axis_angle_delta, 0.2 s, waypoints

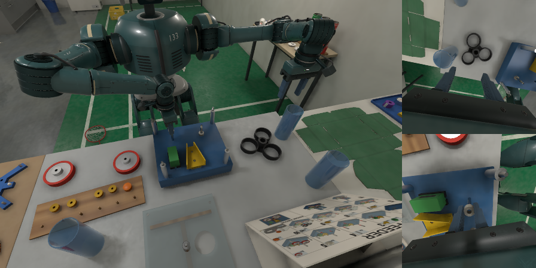R 310 -28 138, 0 0 -100, -100 -5 0, 21. L 417 412 292, 0 0 -100, -7 -100 0, 60. Base. Camera 826 -76 693, -62 22 -76, 32 95 1

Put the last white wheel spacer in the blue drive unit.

right position: 0.0 0.0 -0.1; rotation: -0.91 -0.15 0.39 0.1; gripper: 0.0
left position: 0.0 0.0 0.0
base: 0.0 0.0 0.0
